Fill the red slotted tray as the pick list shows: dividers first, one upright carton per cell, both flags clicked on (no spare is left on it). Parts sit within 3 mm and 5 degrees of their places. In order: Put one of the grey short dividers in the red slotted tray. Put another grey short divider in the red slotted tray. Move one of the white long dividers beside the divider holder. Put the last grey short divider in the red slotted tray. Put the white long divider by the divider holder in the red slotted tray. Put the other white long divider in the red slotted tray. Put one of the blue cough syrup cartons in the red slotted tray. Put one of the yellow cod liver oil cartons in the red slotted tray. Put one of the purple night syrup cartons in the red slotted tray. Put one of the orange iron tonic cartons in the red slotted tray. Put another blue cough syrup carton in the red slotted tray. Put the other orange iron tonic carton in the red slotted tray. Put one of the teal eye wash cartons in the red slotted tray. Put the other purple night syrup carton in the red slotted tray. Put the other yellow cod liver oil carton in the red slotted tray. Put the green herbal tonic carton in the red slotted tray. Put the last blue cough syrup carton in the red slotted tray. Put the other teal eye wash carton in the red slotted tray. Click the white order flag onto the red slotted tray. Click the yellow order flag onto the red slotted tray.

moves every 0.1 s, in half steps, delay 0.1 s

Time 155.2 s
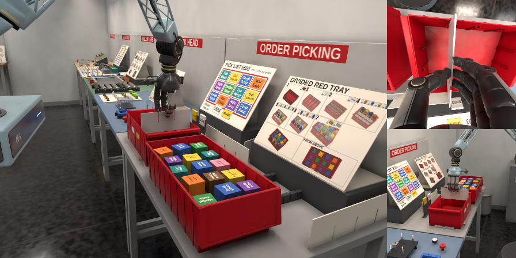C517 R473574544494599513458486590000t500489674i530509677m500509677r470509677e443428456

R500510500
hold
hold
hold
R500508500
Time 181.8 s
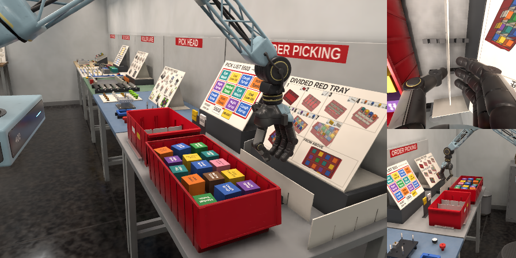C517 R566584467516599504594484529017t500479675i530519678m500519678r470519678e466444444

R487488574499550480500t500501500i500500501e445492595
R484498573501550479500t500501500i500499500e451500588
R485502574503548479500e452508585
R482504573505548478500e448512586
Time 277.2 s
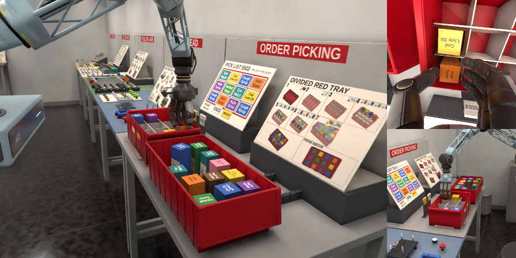C517 R492586543503600492454508588055t500461676i530531676m500539678r470538678e468453455

R507442471i500503501m500499500r500499500
R516450436502500501500i500505501e501458434
R525472400i500505501e507458411
R534492379503500503500i500504501
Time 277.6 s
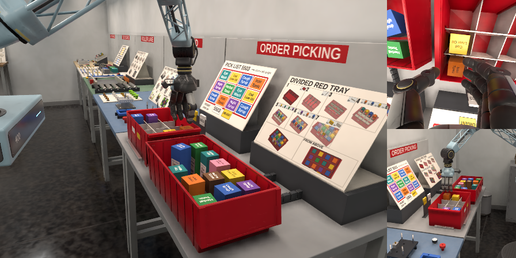C517 R494576532503600494454507588054t500461676i530535677m500538678r470537678e467444443

R534498377i500502501m500499500
R532500378502500501500
R536500377502500501500e500472407
R537498376e500478405
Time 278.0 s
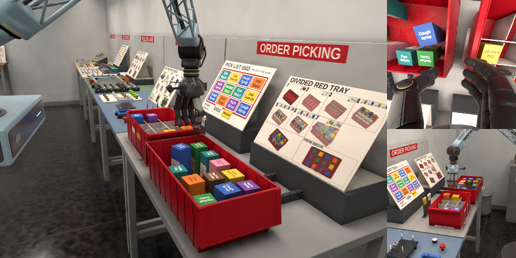C517 R500576511502600496454505588054t500461676i530537678m500537678r470537678e467438429

R536498379501500502500
R535498381502500501500
R534498379
R536500377503502503500
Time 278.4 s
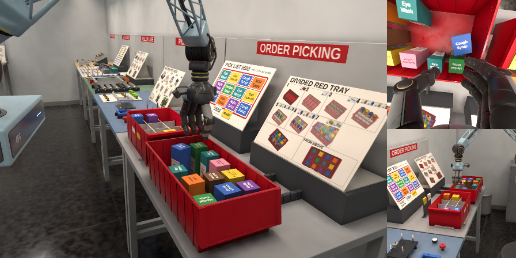C517 R507576486502600498453503588054t500461676i530537678m500537678r470537678e466434411

R536500379e490492409
R536500379502500501500e490496409
R534500377e486496415
R534500377502500501500
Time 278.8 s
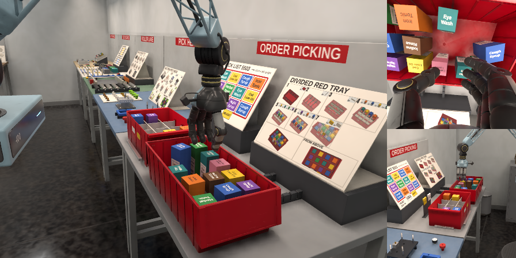C517 R515576458500600500454500589054t500461676i530537678m500537678r470537678e463431388

R532502380
R534502379502500501500
R533504382
R531508384502500501500e486516423
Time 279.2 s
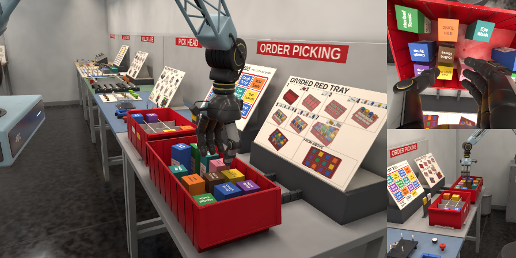C517 R522576434500600502453498588054t500461676i530537678m500537678r470537678e459432372

R529516393e492522430
R521526422
R510530458500500500500
R503522487
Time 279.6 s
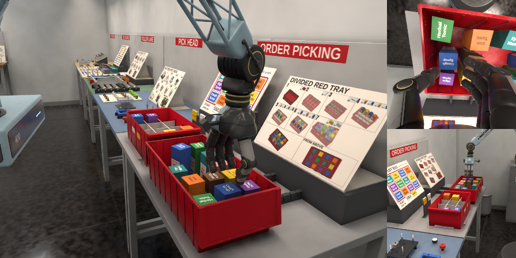C517 R526581418499600503453497588054t500461676i530537678m500537678r470537678e458436361

R501508496
hold
hold
hold
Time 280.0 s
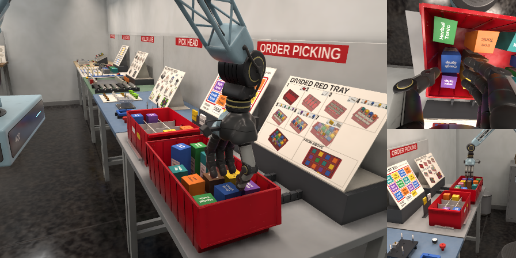C517 R526582417499600503453497588054t500461676i530537678m500537678r470537678e459436361

R500514500
R499526498
R499536498
R500532500
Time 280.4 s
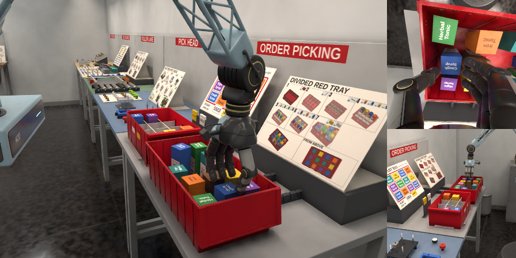C517 R526586417499600503453497588054t500461676i530537678m500537678r470537678e461439362

R500526500
R500520500
R500512500
hold
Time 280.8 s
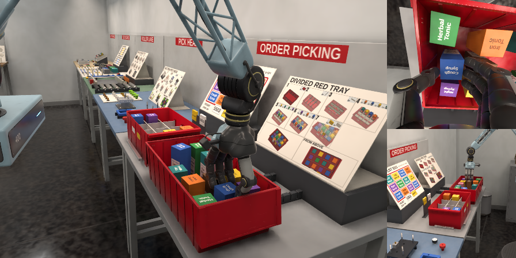C517 R526590417499600503453497588053t500461676i530537678m500537678r470537678e463441362

hold
Rt500503500i500496500m500497500r500497500
Rt500505500i500495500m500495500r500495500
Ri500495500
Rt500504499i500498499m500498499r500499499
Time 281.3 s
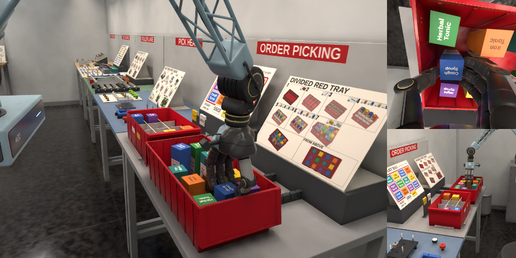C517 R526590417499600503453497588049t500462676i530535678m500535678r470533678e463441362

Rt500513497i500494498m500494498r500496499
Rt500521494i500489497m500489497r500492498
R500492500
R498478501t500519495i500487498m500487498r500494499
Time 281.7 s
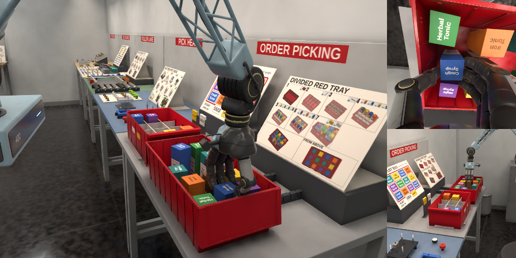C517 R526590417499600503453497588046t500465675i530534678m500535678r470528677e463441362

R500456500t500516496i500488498
R500432500t500514497i500489498m500488498r500500501
R501410498t500511497i500490498m500490498r500501501e458460490
R499398498t500509498i500492498m500491498r500503501
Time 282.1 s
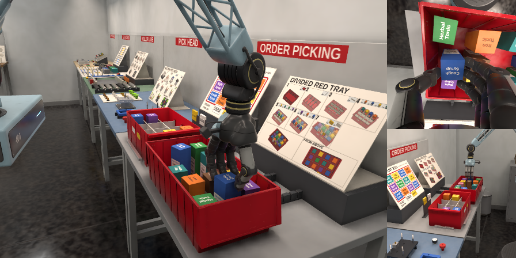C517 R526581417499600503453497588046t500466675i530535678m500535678r470525676e459436362

R501396498t500508498i500493498m500492498r500503500
R502398501t500506498m500493498r500503500
R502414501m500492498
R500438500t500507498
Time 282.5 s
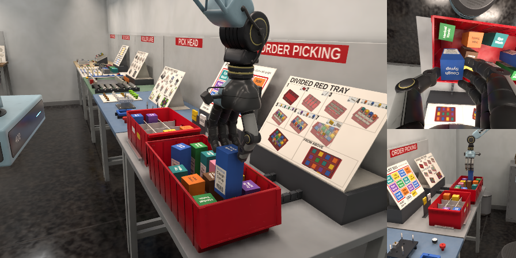C517 R526560417499600503453497588047t500465675i530534678m500535678r470528677e449427361

R499466498t500511498i500492499m500491499r500499500
Rt500513497i500491498m500490498
Rt500514497r500498500
R501500502t500513497
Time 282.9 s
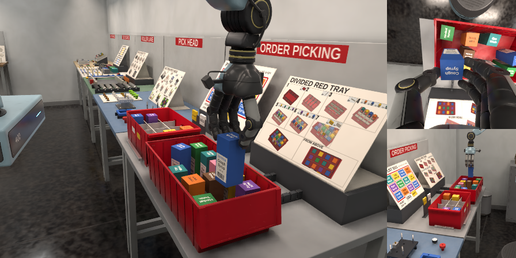C517 R527554417499600503453497588047t500465675i530534678m500535678r470528677e445423362

Rt500512497
R499496502t500510498i500492499m500491498
R491480513t500509498r500501500
R481466530
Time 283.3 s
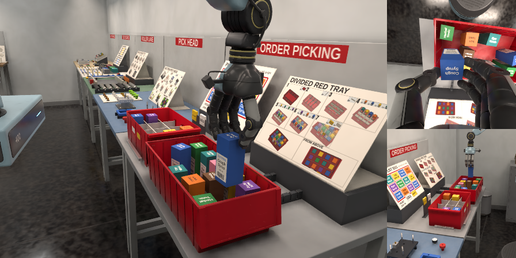C517 R526553418499600503453497588047t500465676i530534678m500535678r470527677e444423362

R463466564498502499500t500509498i500493498m500492498e484474533
R447480595t500508498r500501500
R437492614498502499500
R432498617498502501500
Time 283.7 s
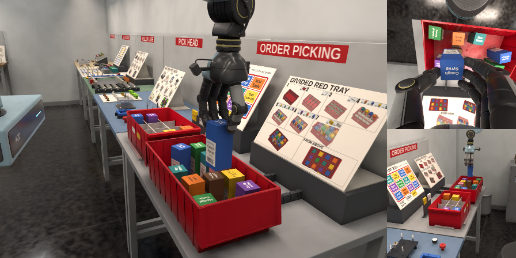C517 R518549431500600502454498589047t500465676i530534678m500535678r470528677e442419368

R429500616498502501500t500509498
R430500612498502499500t500510498e499484565
R432498611498502499500t500511498
R435494613498502499500r500499500
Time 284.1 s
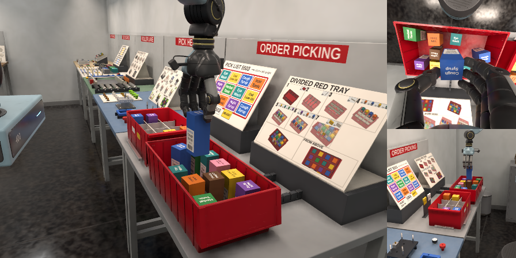C517 R505549454501600499456501590047t500464676i530534678m500534678r470528677e441414382

R435496614
R435498614498502501500t500510498
R433498615e508500568
R434496617499502498500t500509498i500493499r500501500e508504570
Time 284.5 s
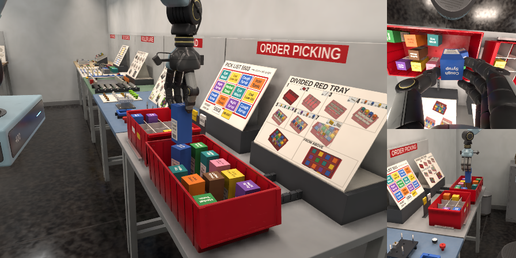C517 R490548480501600497457503590047t500465676i530534678m500535678r470527677e442412400

R436498616499502498500t500508498e511508574
R437500614498502499500e512512577
R437502612e513516579
R435504614499502498500e509518582
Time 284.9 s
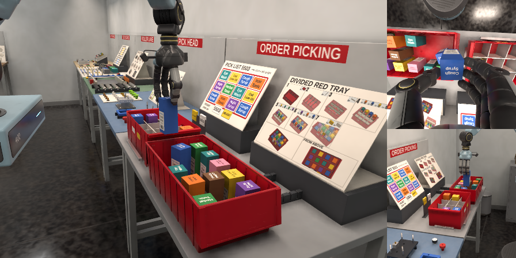C517 R477548503502600495459505591047t500465676i530534678m500535678r470528677e444415416

R433506613499502498500e509520587
R436516610498502499500e511528588
R447542595e517538589
R458570575499502498500e525546585
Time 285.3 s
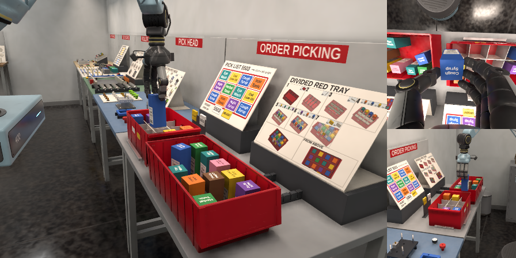C517 R465552525503600493460507591047t500465676i530534678m500535678r470528677e447420434

R478594541e530548566
R493606512e534550549
R501612496e534552541
R501606496e531550539
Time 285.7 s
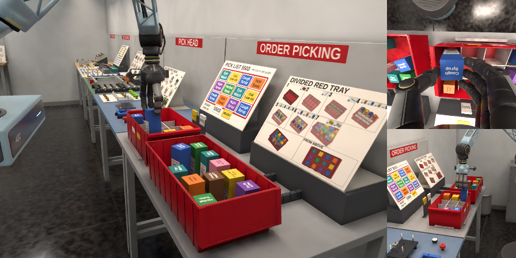C517 R462570531504600493461508592047t500464676i530534678m500535678r470528677e452428444

R499586496e523540533
R499558496e516528523
R501528496
R501508498
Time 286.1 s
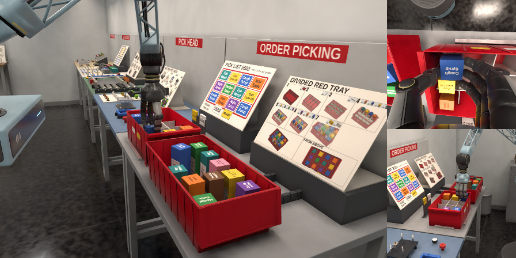C517 R461586530504600493461508592047t500464676i530534678m500535678r470528677e457437451

hold
hold
hold
R499508496
R498514494
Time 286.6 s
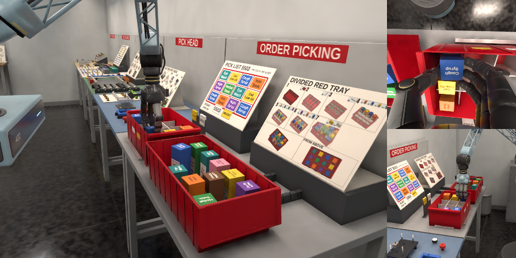C517 R462586530504600494461507592047t500464676i530534678m500535678r470528677e457437451

R498518494
R501514498t500506498i500495499m500494499
Rt500502500i500498500m500498500
Rt500499500i500501500m500501500
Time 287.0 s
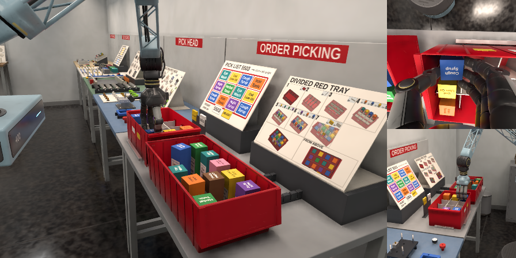C517 R462590530504600494461507592048t500464676i530534678m500535678r470528677e458439452

R499500498r500501500
Ri500501500m500501500r500502500
Rt500499500i500501500m500501500
Rt500497500i500503500m500503500r500504500
Rt500495500i500504500m500505500r500507501
Rm500504500r500508501
